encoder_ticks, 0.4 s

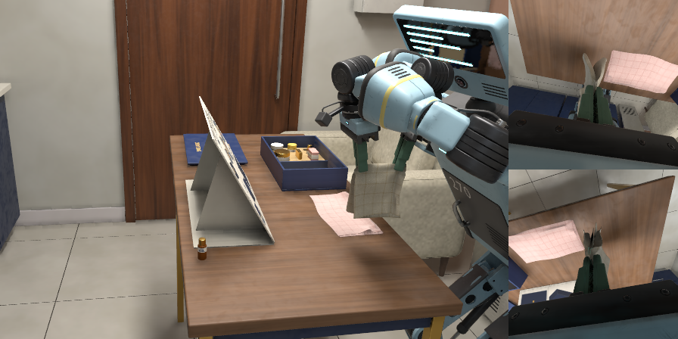R joints 147 -3 -76 94 -76 103 -80, 384 90 208, 21 0 -98, 1 100 0, 3. L joints 147 22 -88 85 -57 108 68, 473 90 208, -20 1 -98, -1 -100 0, 3. Torso joints 326. Base. Camera 924 1092 589, -19 -92 -35, -98 18 4
3721,2018,1187,3115,1179,3217,1136,3,3718,2297,1051,3011,1399,3276,2822,3,326,0,0,2048

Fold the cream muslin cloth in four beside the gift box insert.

3721,2018,1187,3115,1179,3217,1136,0,3718,2297,1051,3010,1399,3276,2821,0,326,7,-58,2047
